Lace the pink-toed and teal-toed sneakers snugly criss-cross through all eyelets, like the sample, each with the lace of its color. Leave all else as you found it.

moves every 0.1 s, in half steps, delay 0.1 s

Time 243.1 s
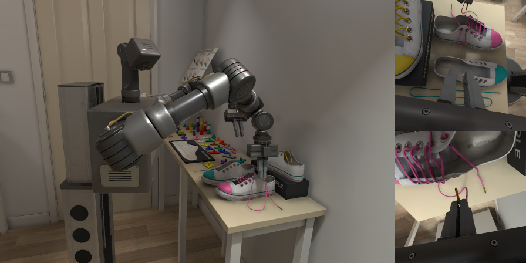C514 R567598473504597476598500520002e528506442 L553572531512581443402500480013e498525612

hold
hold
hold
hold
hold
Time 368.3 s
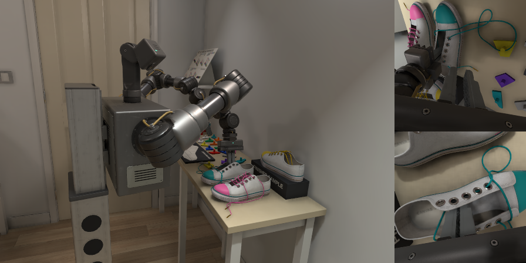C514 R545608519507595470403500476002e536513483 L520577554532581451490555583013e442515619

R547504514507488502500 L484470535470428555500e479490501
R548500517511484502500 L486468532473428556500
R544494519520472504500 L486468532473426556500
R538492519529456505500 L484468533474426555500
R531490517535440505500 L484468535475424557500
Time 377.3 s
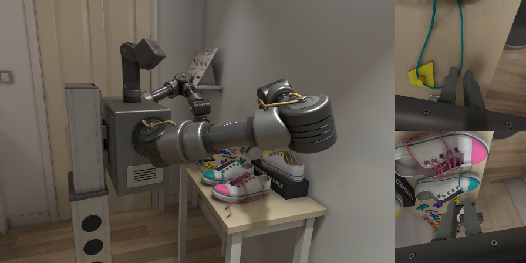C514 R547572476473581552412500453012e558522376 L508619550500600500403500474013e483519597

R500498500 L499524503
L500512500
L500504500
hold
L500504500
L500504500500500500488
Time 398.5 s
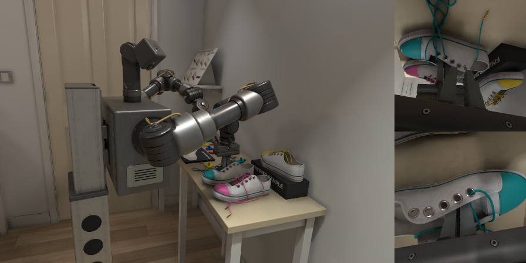C514 R537611518501600500407501464003e555520464 L530589541544578455585480548013e457515614

hold
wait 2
R500500500500500500490 L498496505494490506500
R500500500498500501500 L493490511486478515500
R506496500486502496500e472482531 L487482519474458530500
R514492497471504491500e442466564 L482474527465440541500
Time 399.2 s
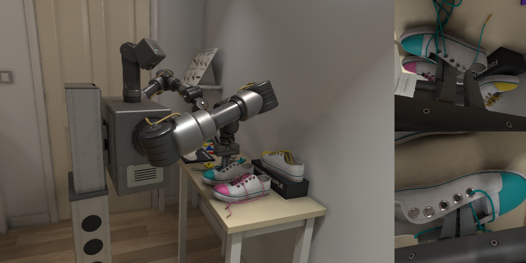C514 R537611518500600499407500464002e555520464 L529588542543578455581488557013e455515614

R523488499459506484500e413460591 L477472533462430549500
R528484501458510483500e401470599 L476470536460428550500
R534486507470512487500e425488572 L477472533462430551500
R542492511487514494500e460500539 L479470530462430551500
R546500512497506499500e487510517 L481470530465428552500
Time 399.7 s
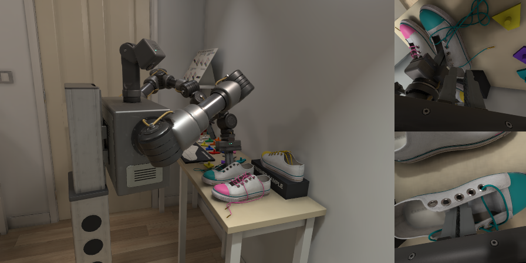C514 R543608518509595471404501471002e537513482 L524581550538580453532536587013e447514617

R547502509502496499500 L482470527465428552500
R545502514504488501500 L479470532466426554500
R545498521510484503500 L478468535466424556500
R541496522519472506500 L477470533468424555500e473490503
R538494519528460507500 L479470530470426555500e475490502
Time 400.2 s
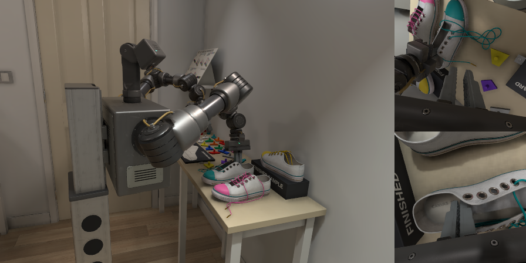C514 R554608522509596475406500465002e536515484 L519574558532581451458559569013e439514619

R533490516535444505500 L479472530470428555500e477492501
R524488515535430503500 L481472530472428554500
R515488512523418499500 L479472532473426556500
R508490510507410496500 L477470533474426555500
R504494507496404489500 L477470533475426557500
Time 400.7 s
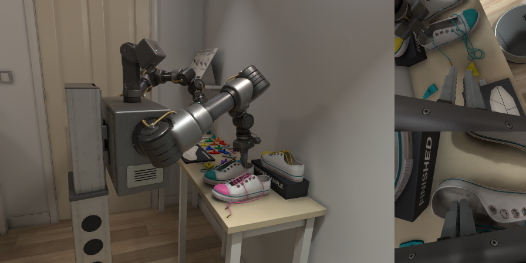C514 R560606526512599503438510422002e547509468 L514567566525582448408537514013e434512620

R504496507491400486500e494490500 L479472530476430555500
R504496507488398483500e492492503 L485478524481444544500
R506496504486400484500e495496504 L490486514489462529500
R504496505483402482500e497498503 L494492506494482515500
R504494505482404483500
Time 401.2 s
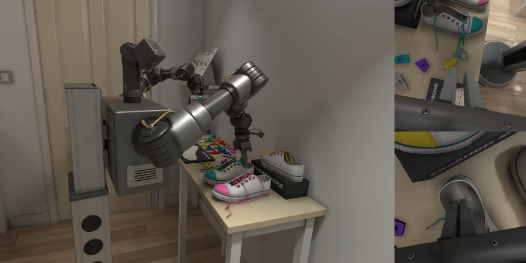C514 R561605527519598508517504402002e545506468 L510561572521582446406502466013e431512620

R501494510480402486500e496500506 L500500500501500502500
R501492515478400486500e492498507
R497492516478400486500e494502508
R497492516477400487500e487496513
R494492521477402487500e490502514
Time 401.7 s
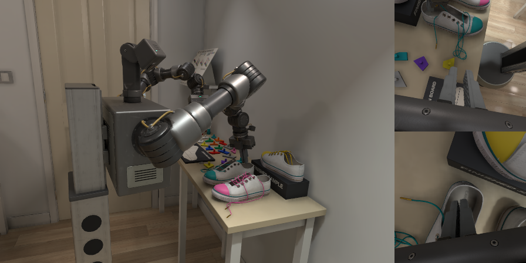C514 R561603530525596510583484446002e543505469 L510561572520582447406500465013e431511620

R493492528475406489500e489506518 L498500501
R481496543479420494500e485516530
R468502560485436501500e483528542
R452524565499454511500e502546531
R440542560512466521500
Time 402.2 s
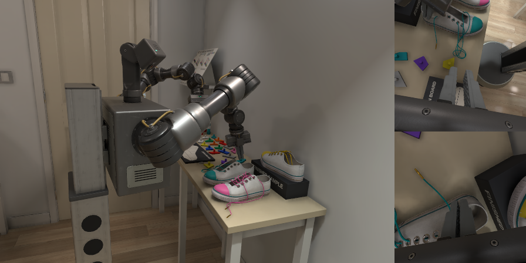C514 R557603540523597510596476513002e540508476 L510561572520582447406500465013e431511620

R428546550517464530500
R417536543517454532500
R409522537515442533500
R406514534517436532500
R406510534521436531500
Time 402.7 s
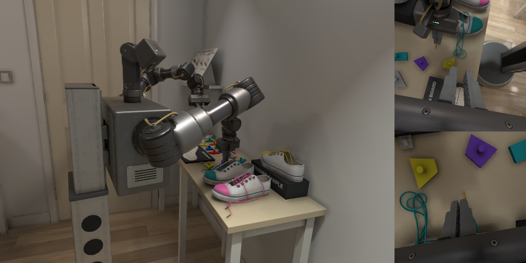C514 R538611552492597524588495547002e545519476 L510561572520582447406500465013e431511620

R413510530524440528500
R448518509517454518500
R488526489506472504500
R517534475496488493500
R527536474490496489500
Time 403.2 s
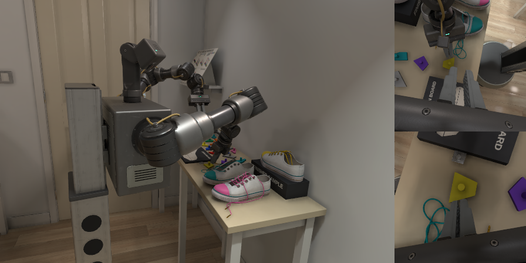C514 R525616554468591527565499576002e549526476 L510561572520582447406500465013e431511620

R523534480490500491500
R513526489494500494510
hold
R502506499
R500500500499502498500
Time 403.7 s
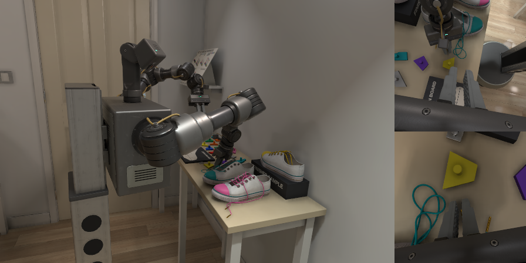C514 R529622551473594522564500577012e548528477 L510561572520582447406500465013e431511620

R500498500
R500486500
R504474499497502499500
R519462494489512493500
R539458489481526487500
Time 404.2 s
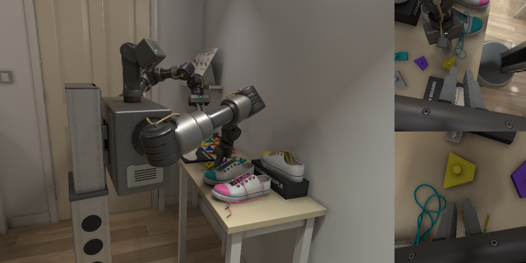C514 R530619551475594521565500576012e548526477 L510561572520582447406500465013e431511620

R561470481470544479500
R575484479465554472500
R565492480469548472500e453500548
R546496486478534480500
R525498492488518489500
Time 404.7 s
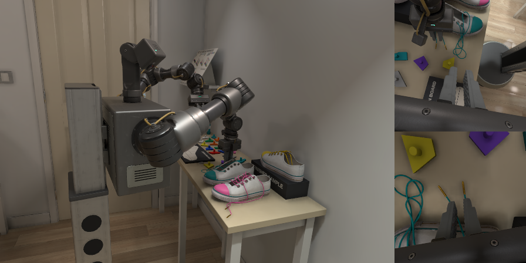C514 R544613547497600503588501548012e538520484 L510561572520582447406500465013e431511620

hold
hold
hold
hold
hold
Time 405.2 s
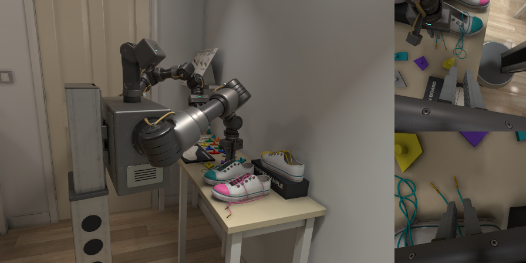C514 R546613546500600500590500544012e536521487 L510561572520582447406500465013e431511620

hold
hold
hold
hold
hold
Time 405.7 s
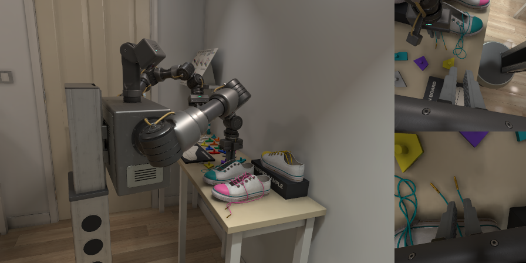C514 R546613546500600500590500544012e536521487 L510561572520582447406500465013e431511620

hold
hold
hold
hold
hold
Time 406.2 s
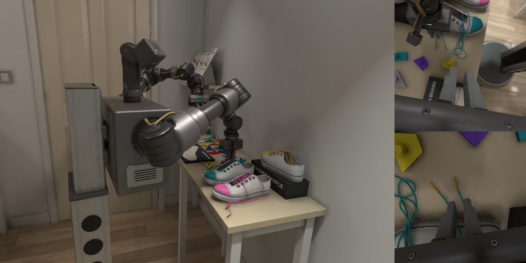C514 R546613546500600500590500544012e536521487 L510561572520582447406500465013e431511620

hold
hold
hold
hold
hold
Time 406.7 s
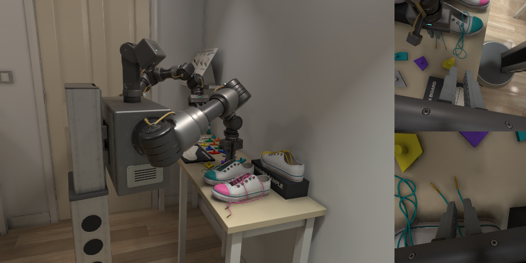C514 R546613546500600500590500544012e536521487 L510561572520582447406500465013e431511620

hold
hold
hold
hold
hold
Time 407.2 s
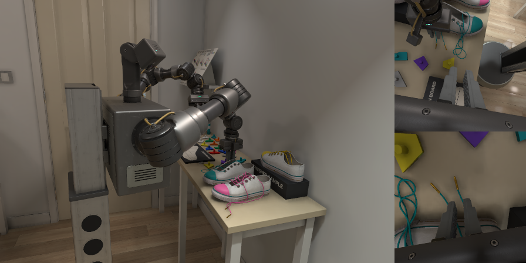C514 R546613546500600500590500544012e536521487 L510561572520582447406500465013e431511620

hold
hold
hold
hold
hold
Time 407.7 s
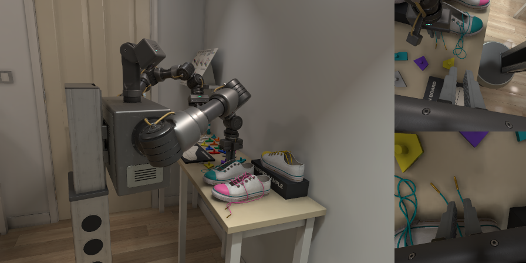C514 R546613546500600500590500544012e536521487 L510561572520582447406500465013e431511620

hold
hold
hold
hold
hold
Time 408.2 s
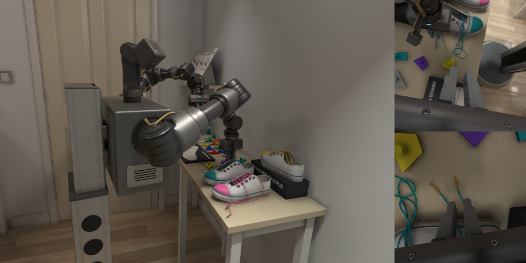C514 R546613546500600500590500544012e536521487 L510561572520582447406500465013e431511620

hold
hold
hold
hold
hold
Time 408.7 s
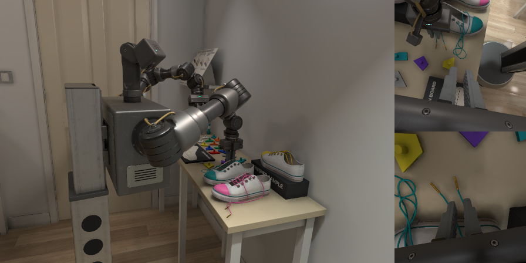C514 R546613546500600500590500544012e536521487 L510561572520582447406500465013e431511620

hold
hold
hold
hold
hold
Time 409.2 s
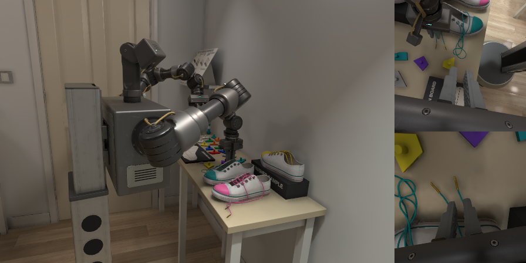C514 R546613546500600500590500544012e536521487 L510561572520582447406500465013e431511620

hold
hold
hold
hold
hold
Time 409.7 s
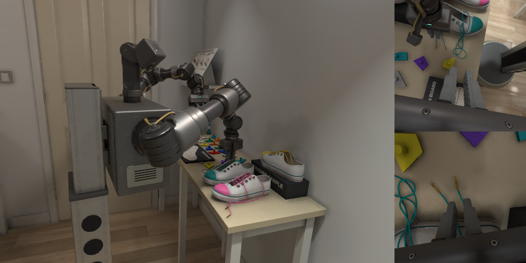C514 R546613546500600500590500544012e536521487 L510561572520582447406500465013e431511620

hold
hold
hold
hold
hold
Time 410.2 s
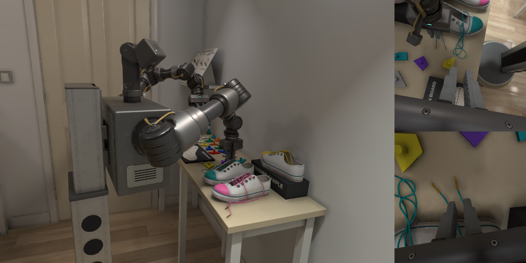C514 R546613546500600500590500544012e536521487 L510561572520582447406500465013e431511620

hold
hold
hold
hold
hold
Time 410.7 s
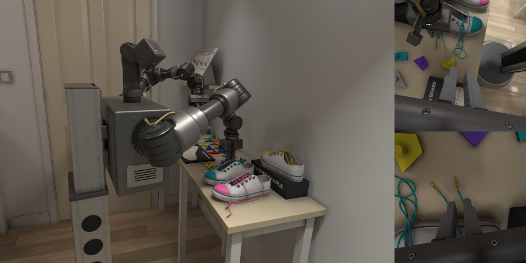C514 R546613546500600500590500544012e536521487 L510561572520582447406500465013e431511620

hold
hold
hold
hold
hold
